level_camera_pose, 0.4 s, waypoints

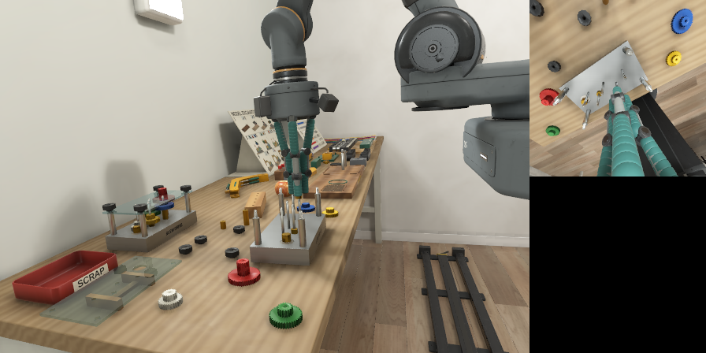R 52 158 668, 0 100 0, 14 0 99, 11. Base. Camera 1062, -2 19 98, 100 8 0
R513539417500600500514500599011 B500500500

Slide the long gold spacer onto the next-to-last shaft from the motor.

R513540417500600500514500599000
